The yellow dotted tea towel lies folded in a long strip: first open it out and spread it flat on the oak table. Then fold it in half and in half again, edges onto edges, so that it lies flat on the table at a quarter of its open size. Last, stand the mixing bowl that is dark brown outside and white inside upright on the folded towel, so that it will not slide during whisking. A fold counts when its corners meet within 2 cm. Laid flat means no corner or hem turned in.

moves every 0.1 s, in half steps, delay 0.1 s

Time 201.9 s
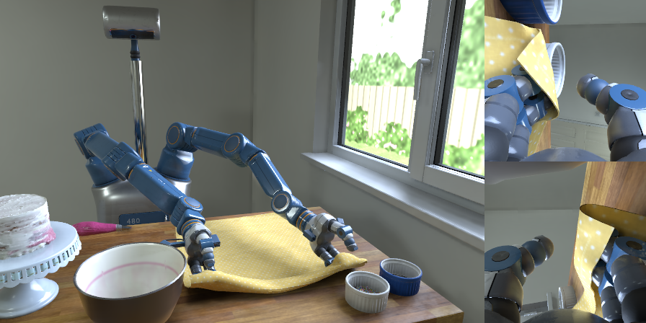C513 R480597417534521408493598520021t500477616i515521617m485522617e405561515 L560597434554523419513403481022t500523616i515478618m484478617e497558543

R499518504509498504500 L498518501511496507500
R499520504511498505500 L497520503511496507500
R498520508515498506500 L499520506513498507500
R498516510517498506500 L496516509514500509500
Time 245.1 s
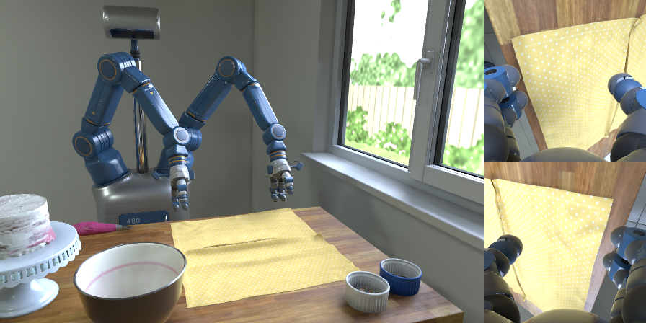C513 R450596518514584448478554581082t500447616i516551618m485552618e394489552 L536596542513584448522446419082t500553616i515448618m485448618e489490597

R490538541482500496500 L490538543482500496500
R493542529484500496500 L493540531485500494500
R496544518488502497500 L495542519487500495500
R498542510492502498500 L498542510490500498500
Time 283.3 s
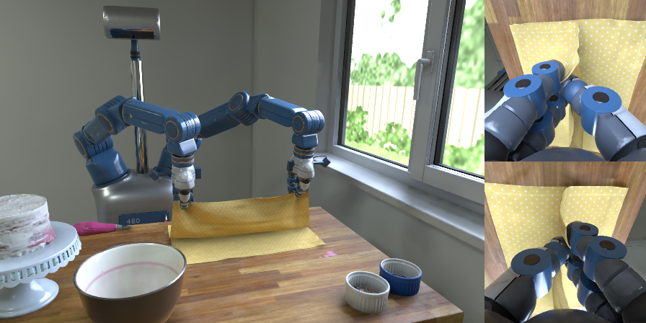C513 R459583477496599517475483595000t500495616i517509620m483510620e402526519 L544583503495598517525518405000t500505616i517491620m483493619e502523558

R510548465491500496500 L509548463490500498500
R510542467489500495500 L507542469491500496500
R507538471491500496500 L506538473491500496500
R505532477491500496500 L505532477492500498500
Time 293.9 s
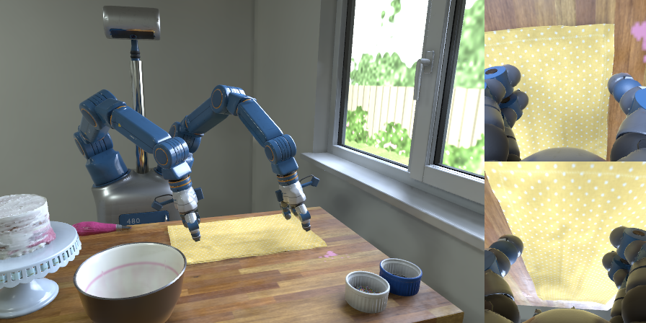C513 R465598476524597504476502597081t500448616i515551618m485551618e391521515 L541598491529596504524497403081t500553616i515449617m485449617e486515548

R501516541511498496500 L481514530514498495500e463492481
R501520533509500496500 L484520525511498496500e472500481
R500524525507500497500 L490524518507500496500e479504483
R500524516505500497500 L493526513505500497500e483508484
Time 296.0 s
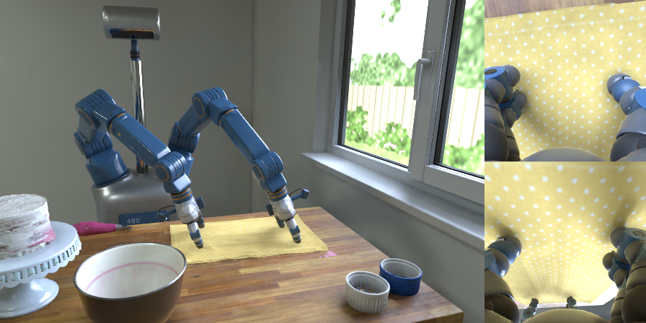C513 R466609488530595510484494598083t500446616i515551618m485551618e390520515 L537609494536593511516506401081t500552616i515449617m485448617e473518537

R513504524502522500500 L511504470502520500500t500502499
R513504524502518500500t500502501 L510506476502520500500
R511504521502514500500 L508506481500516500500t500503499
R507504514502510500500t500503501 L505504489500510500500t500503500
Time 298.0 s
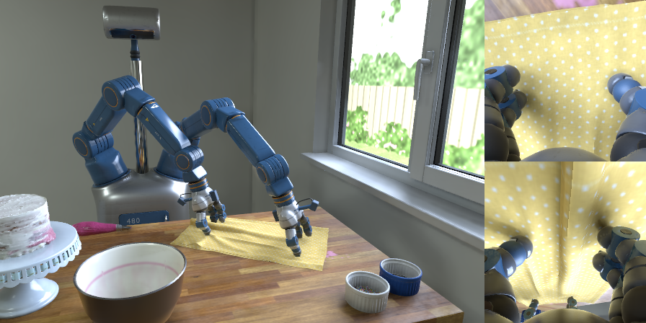C513 R476609506531595494536494593060t500457615i515539617m485540617e404509533 L540609475537593491464505407082t500553616i515449617m485448617e480526537

R501502502500512500500 L485504476502512500500
R500502500502508500500 L488506483500508500500
hold
L497504495502502499500
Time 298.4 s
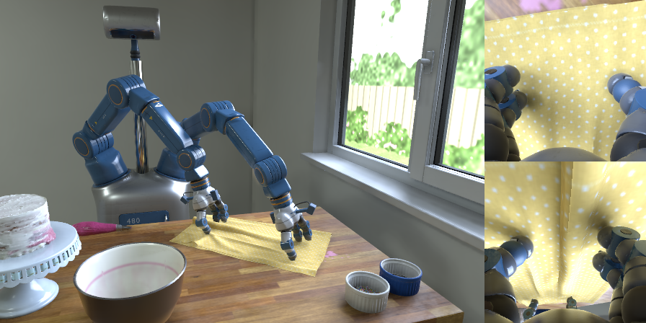C513 R477609507530595492544494589059t500458615i515539617m485540617e406508536 L538609470536593488456505410082t500553616i515449617m485448617e479528536

Lt500502499
hold
Lt500503499
Rt500497501i500503500m500503501
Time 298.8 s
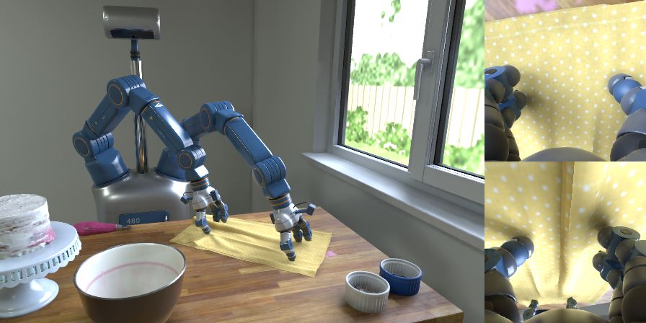C513 R476609507530595492545494589058t500458615i515539617m485540617e406508536 L537609470536593488455506411082t500553615i515449617m485448617e479528536

Rt500491501i500509501m500509501 Lt500502500
Rt500487500i500514500m500513500
Rt500487500 L498504500
Rt500488499
R500504500t500491500
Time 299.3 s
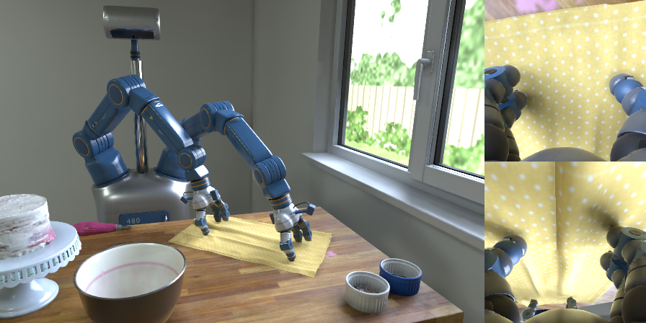C513 R476609507530595492545494589078t500450616i515550618m485550618e406508536 L537609470536592488455506411083t500554615i515449617m485448617e479528535

Rt500493499 Lt500501501m500501501
hold
Lt500500501
Rt500499500
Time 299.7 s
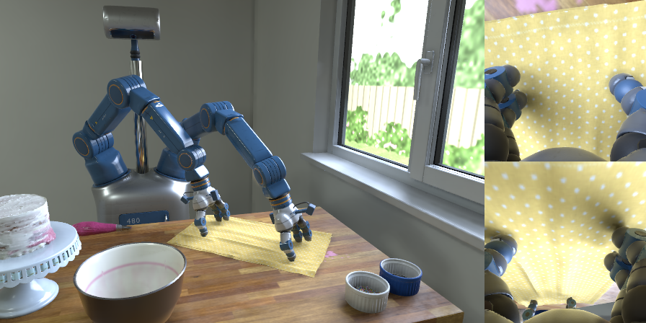C513 R476609507530595492545494589089t500441615i515553617m485553617e406508536 L537609470536592488455506411083t500554616i515449617m485448617e479528536

Rt500501500
hold
Rt500504501i500498500m500499500
R500498500t500505501i500497500m500497500
R498490500t500512501i500492500m500491500
R491476502498496500500t500518500i500487500m500486500
R481464504495494503500t500501500i500501500m500501500 Lt500500499
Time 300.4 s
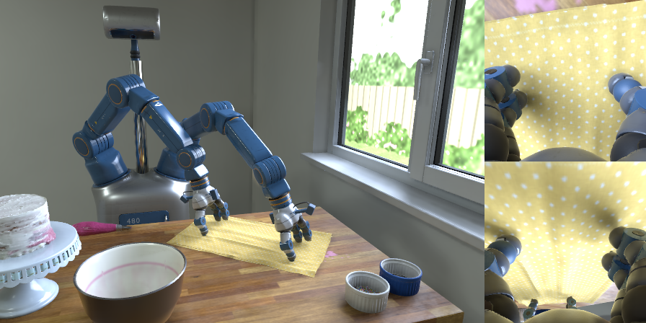C513 R476608507530595492545494589077t500448616i515549617m485548617e405508536 L537609470536593488455506411082t500553616i515449617m485448618e479528536

R470464505492488506500i500505500 L495506495502504500500
R461472507491484510500 L492506490502506500500m499501499
R472486504492488506500m500504500 L492504490
hold
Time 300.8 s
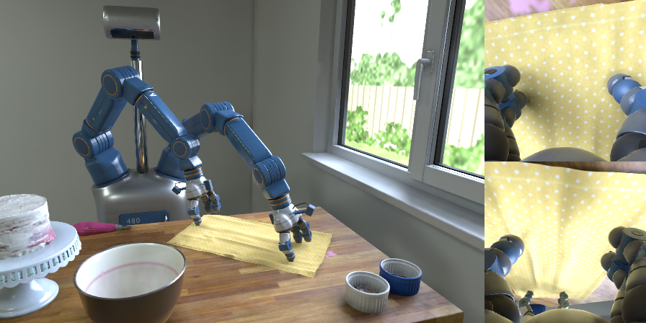C513 R469601508526596489536501593079t500448616i515550618m485550617e401501539 L537609468535593487453506412081t500552616i515449617m485448617e479529535

R500500500 Lt500502500m500501500
Lm500500501
L500500500500500500500
hold
hold
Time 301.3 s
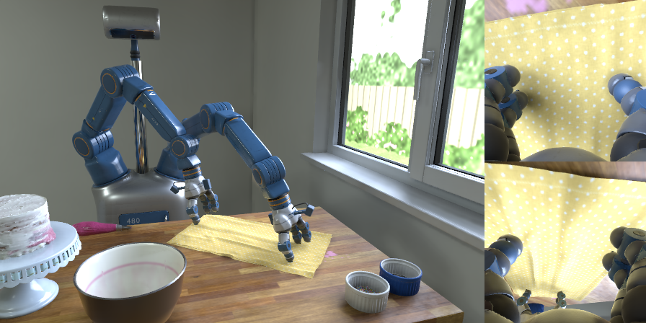C513 R469601508526596488535502593081t500447616i515551617m485551617e400500540 L536609468535593487453506412082t500553616i515449617m485449617e479529535

hold
Lt500499500
Lm500499500
R489498502497494503500 L499502498500502500500
R476496505492488506500 L496502491498504500500
R466494506490484508500 L490504483498508500500
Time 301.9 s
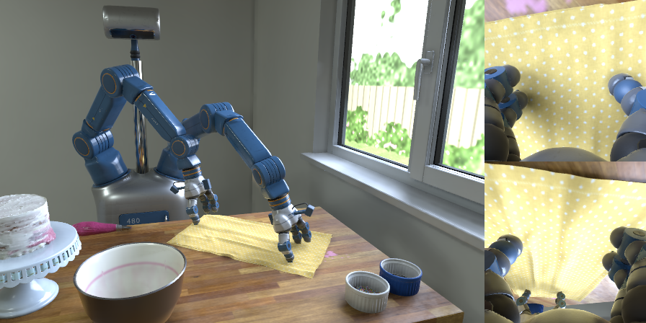C513 R468601508526596488534503594081t500447616i515551617m485551617e400500540 L536609468535593488453506412082t500553615i515449617m485448618e479529535

R461494507487480511500 L483502476500512500500t500501501
R455494508485478513500 L477502468500514500500m500502500
R451494509484476515500 L472502463500518500500
R447492508484474515500 L466504459500520500500
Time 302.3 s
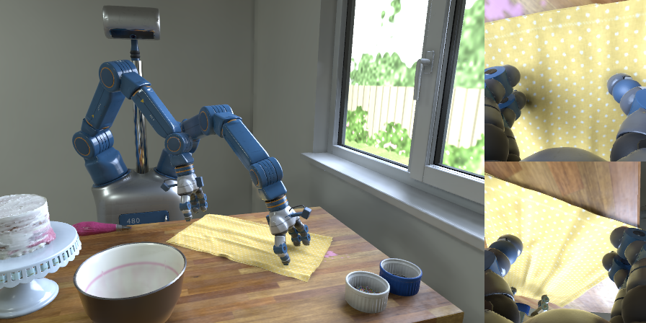C513 R460600510521596482519514597081t500447616i515551617m485551617e397495544 L533609463535593484446506416082t500552616i515449617m485447617e478531534

R447492508484474515500 L462504458500522500500t500502500
R449494509484476515500 L459504457500524500500
R451494509484476515500 L458504459500524500500
R455494510485478513500 L459504464500520498500
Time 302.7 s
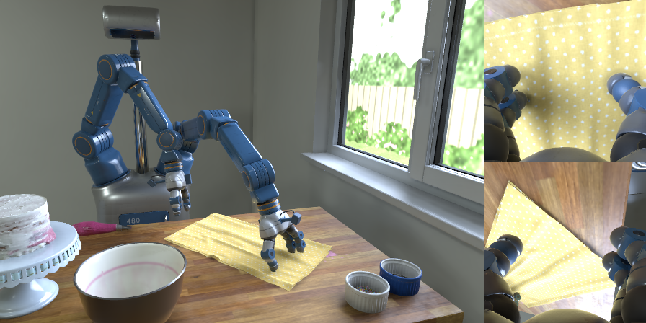C513 R448599512514595474498527596081t500447616i515551617m485551617e394490551 L526609454531593479434505425082t500553616i515449617m485448617e476535532

R459494507487480511500 L460504468500518498500
R466494506489484512500 L467504474502516500500t500502499
R470496505489486510500 L474504480502514500500
R483498504 L484504488
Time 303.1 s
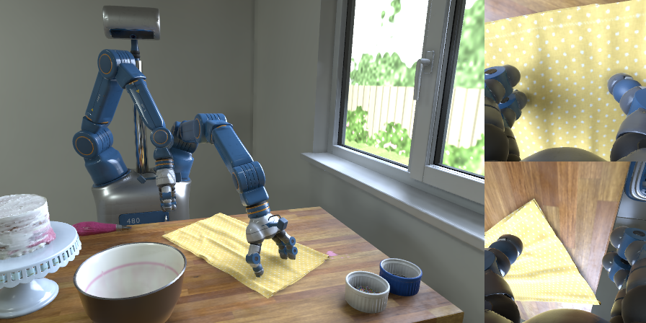C513 R439597514511594466481535592081t500447616i515551617m485551617e392486557 L518609447529592475424506435082t500553616i515449617m485448617e473538529

R493498503498496501500 L491502496500504500500
R498500500 Lt500501500
hold
hold
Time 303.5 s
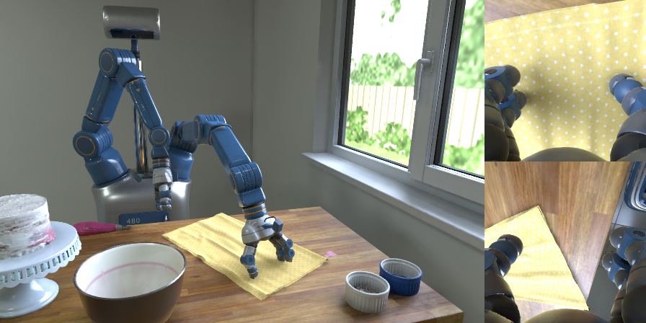C513 R436597514510593464476538589081t500447616i515551617m485551617e392485560 L516609446527593474422506438083t500554615i515449617m485447617e473538529

Lm499502500
hold
R500500498 Lt500500501
hold
Lt500499500
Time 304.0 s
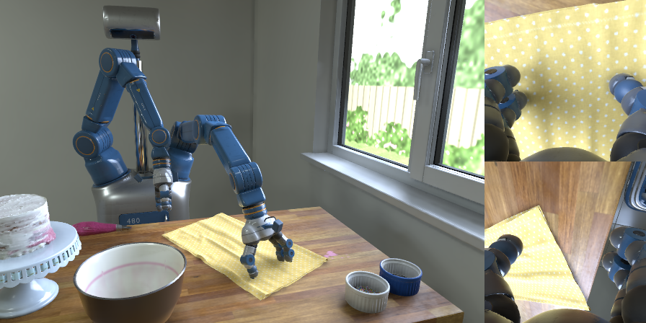C513 R437597514510593464476538589081t500447616i515551617m485551617e392485560 L516609446527593474422506438083t500554616i515449617m485448617e473538529

Lt500499500
hold
L500500500
L496490499
L491482494
L479480483
L472488479m501500500
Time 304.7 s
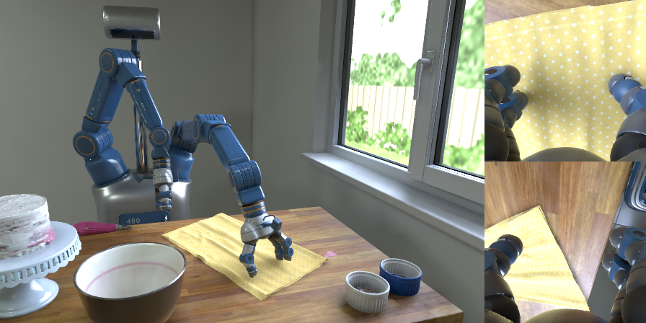C513 R437597514510593464476538590081t500447616i515551617m485551617e392485560 L515608445527593474421506438082t500553616i515449617m484449617e472538529

L474504480
L479514485
L489516493
L497512497
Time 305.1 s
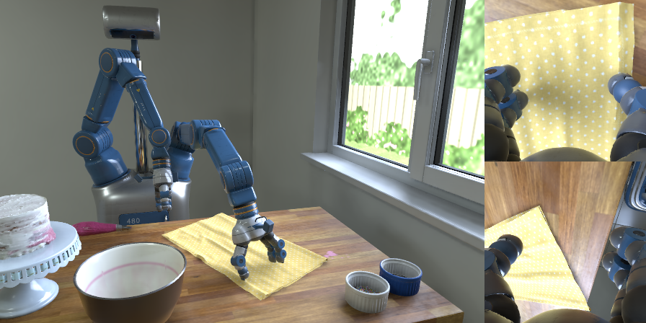C513 R437597514510593464476538590081t500447616i515551617m485551617e392485560 L510608441527593474422506438082t500553616i515449617m485449617e469542527

L495508497500502500500
L487504495500506500500
L478502491500510500500
L468502486500514500500t500501500
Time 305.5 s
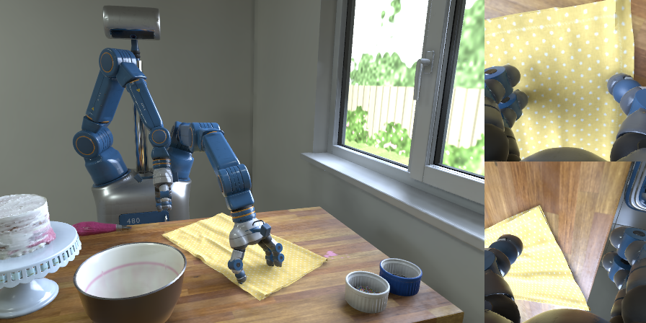C513 R437597514510593464476538590081t500447616i515551617m485551617e392485560 L508609440527592473420505440081t500552616i515449617m485449617e469544526

L459502482500516498500
L451502480500520498500m499500500
L445502481502522500500
L444502483502522500500
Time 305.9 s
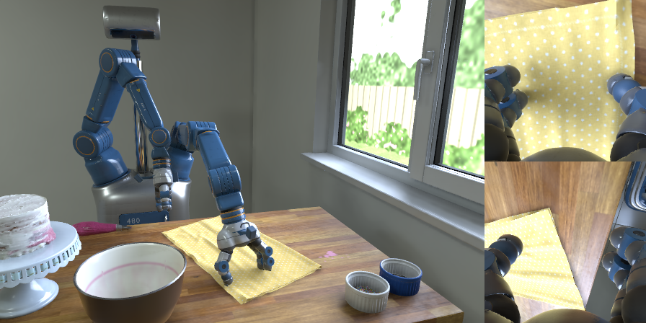C513 R437597514510593464476538590081t500447616i515551617m485551617e392485560 L500609436524592470414506450081t500552616i515449617m485449617e465543525

L442502486500524500500
L441502488500524500500t500502500
L447502492500522500500
L452502493500518500500
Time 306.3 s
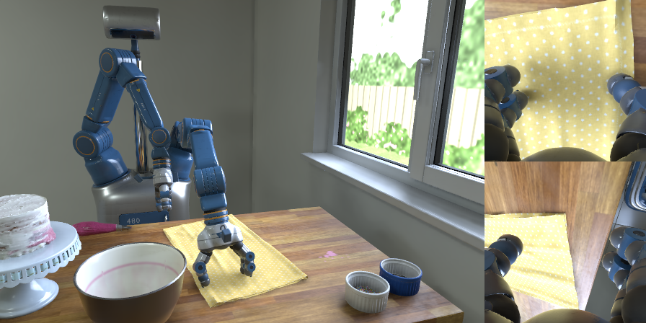C513 R437597514510593464476538590081t500447616i515551617m485551617e392485560 L488609433518592466406506465081t500553616i515449617m485449617e462541525

L460502495500514500500
L472502498500512500500
L484502500
hold
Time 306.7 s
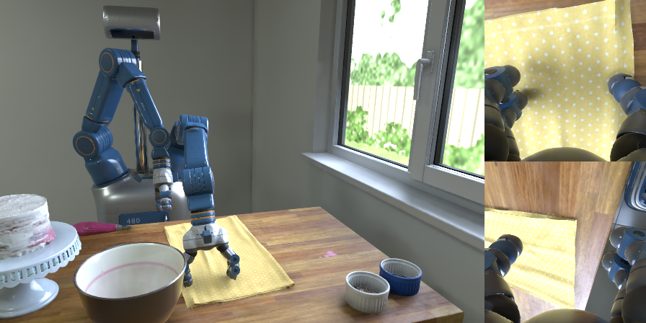C513 R437597514510593464476538590081t500447616i515551617m485551617e392485560 L480609432514592464403506476082t500553616i515449617m485449617e460538525

hold
hold
R500496500e505496505 L500498500
R500486500e505486505 L500488500e502490499
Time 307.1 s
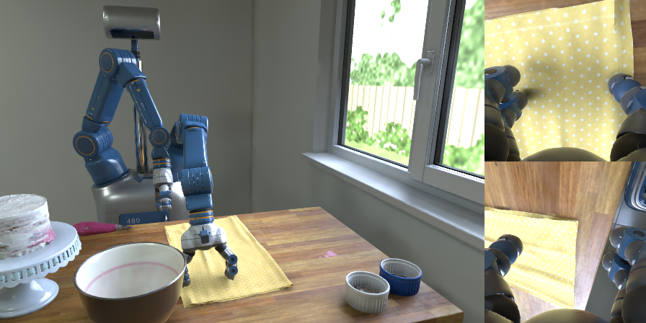C513 R437597514510593464476538590081t500447616i515551617m485551617e392485560 L479609432514592464403506477082t500553616i515449617m485449617e459538525

R500472502e503472503 L500472500e502476500
R500460502e500462500 L500458500t500500499e500462500
R500450502e494456499 L500448502t500499500e500454500
R500448500e490454498 L500446502e500454502
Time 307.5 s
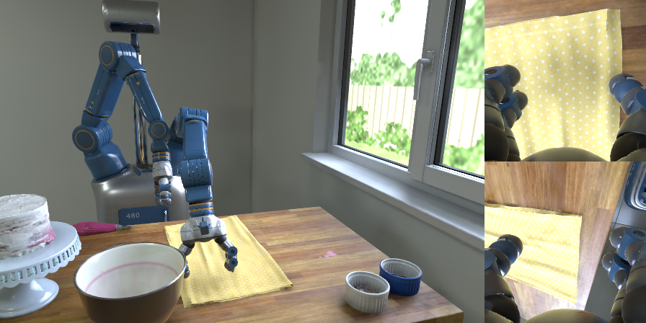C513 R437590514510593464476538590081t500447616i515551617m485551617e392480560 L479603432514592464403506477083t500554616i515449617m484449617e460533525

R500454500e496458499 L500454500e500458500
R500460500e502460500 L500458500e500462500
R500460500e502460500 L501460502e500462500
R500458502e500460500 L501458502e500460500
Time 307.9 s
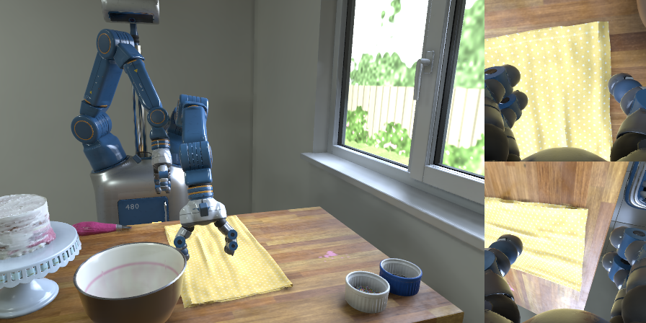C513 R437580514510593464476538590081t500447616i515551617m485551617e391470560 L479592432514592464403506477082t500553616i515449617m484449617e460523525

R500462502e502460499 L500462502e500462500
R500460502e502460499 L498460500e500462500
R500460500e502460500 L500460500e500462500
R500460500e500460500 L500458500e500462500
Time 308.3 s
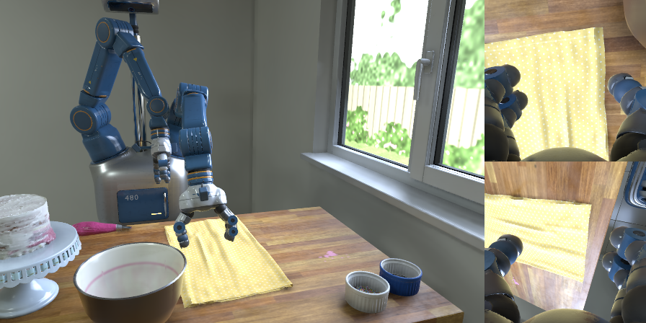C513 R437571514510593464476538590081t500447616i515551617m485551617e391461560 L479584432514592464403506477082t500553616i515449617m484449617e460514525

R500462502e502462500 L500460502e500462500
R500460502e500460500 L500460502e500462500
R500462500e502462499 L500464502e498464500
R500470500e510466500 L500472500e499468498
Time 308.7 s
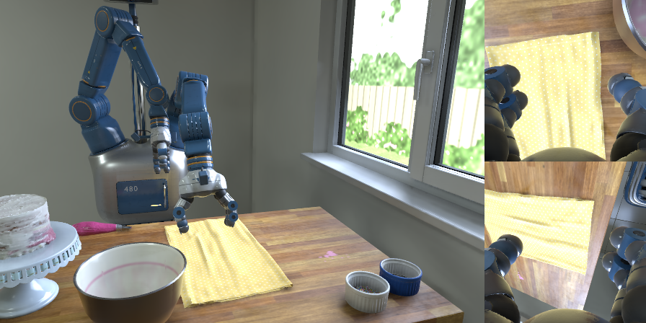C513 R437563514510593464476538590081t500447616i515551617m485551617e391453560 L479575432514592464403506477082t500553616i515449617m484449617e460505525

R500484500e512478501 L500484500e500480498
hold
hold
hold
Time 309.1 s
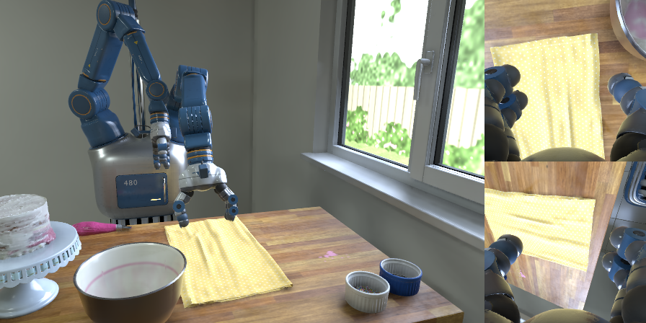C513 R437560514510593464476538590081t500447616i515551617m485551617e393448560 L479573432514592464403506477082t500553616i515449617m484449617e460501525

hold
R500498502
R500502502 L500498508500496500500
R500506502 L503500521499490504500
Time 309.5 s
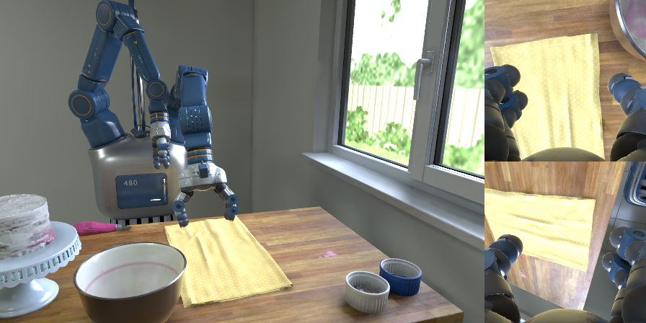C513 R437560514510593464476538590081t500447616i515551617m485551617e393448560 L479572432514592464403506477082t500553616i515449617m484449617e460501525

R501510502502500500500 L504502534496486507500
R503514505 L506502543496482509500
R503518505502500500500 L507502551496478509500
R503520503502498500500 L507504559493474511500
